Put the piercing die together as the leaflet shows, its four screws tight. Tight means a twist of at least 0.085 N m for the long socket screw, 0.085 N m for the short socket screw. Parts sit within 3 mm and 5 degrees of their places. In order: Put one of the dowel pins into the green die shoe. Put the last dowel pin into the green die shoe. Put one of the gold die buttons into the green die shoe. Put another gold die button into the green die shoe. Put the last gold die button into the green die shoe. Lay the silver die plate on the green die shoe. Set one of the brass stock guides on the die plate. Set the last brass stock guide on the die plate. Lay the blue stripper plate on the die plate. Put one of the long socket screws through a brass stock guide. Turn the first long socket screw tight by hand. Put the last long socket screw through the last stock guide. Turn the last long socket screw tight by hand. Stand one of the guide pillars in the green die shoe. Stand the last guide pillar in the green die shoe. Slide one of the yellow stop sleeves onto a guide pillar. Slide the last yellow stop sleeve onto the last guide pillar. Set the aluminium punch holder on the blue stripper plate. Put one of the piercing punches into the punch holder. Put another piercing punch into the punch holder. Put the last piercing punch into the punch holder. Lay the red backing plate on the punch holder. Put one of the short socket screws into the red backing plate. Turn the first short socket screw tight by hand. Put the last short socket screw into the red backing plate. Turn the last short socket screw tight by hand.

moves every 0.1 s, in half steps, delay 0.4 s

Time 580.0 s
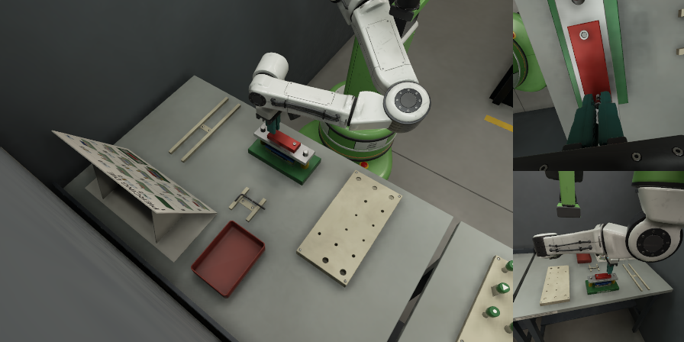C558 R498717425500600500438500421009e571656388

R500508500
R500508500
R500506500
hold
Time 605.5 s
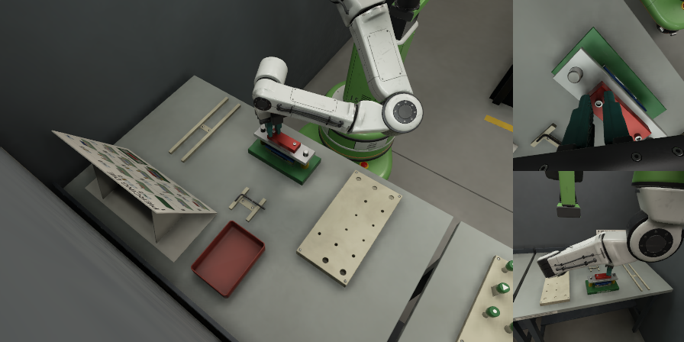C558 R498720425500600500593500537016e575673397

R500500500
hold
hold
hold
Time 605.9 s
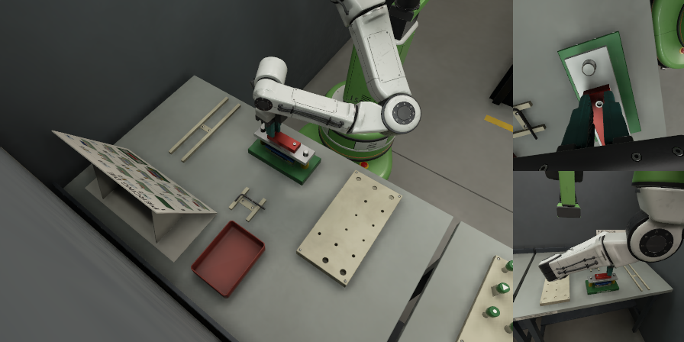C558 R497720425500600500570500571016e575676399

hold
R500500500500546500500e498468478
R500500500500592500500
R499500498500612500500
R499500498500614500500e488432461
R499500498500614500500
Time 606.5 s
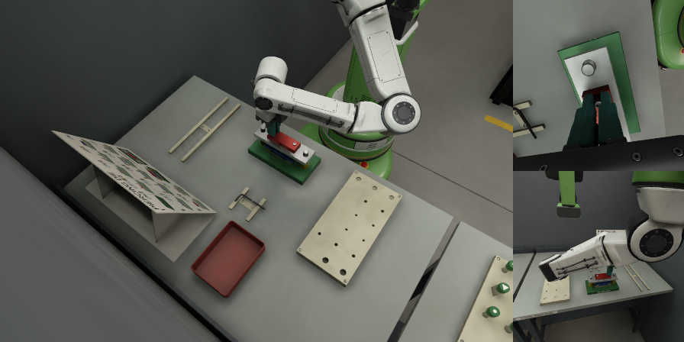C558 R498720425500600500570500572009e575676400

R499500498500608500500
R499500498498582501500
R499500498498554501500
R499500498498542501500e488472488
